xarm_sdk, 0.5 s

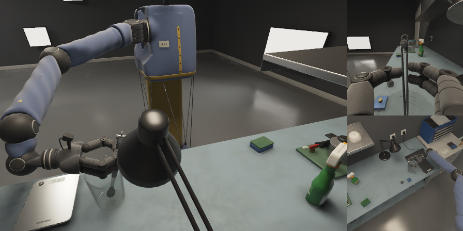R 938 -399 202, 0 99 -13, 100 -1 -8, 9, tips 0 -16 158, 15 14 160, -15 16 160. Camera 1444 -351 603, -84 23 -49, 27 96 -3
arm.set_servo_cartesian([937.7, -399.1, 202.1, -149.4, -81.2, 58.9])
arm.set_gripper_position(49)
arm.move_thumb(0.0, -16.2, 158.4)
arm.move_index(15.2, 13.7, 160.3)
arm.move_middle(-15.2, 16.3, 159.7)

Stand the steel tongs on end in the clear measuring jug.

arm.set_servo_cartesian([937.6, -404.5, 206.1, -149.6, -81.2, 59.1])
arm.set_gripper_position(228)
arm.move_thumb(0.0, -35.2, 157.6)
arm.move_index(15.2, 34.8, 159.3)
arm.move_middle(-15.2, 35.6, 159.0)
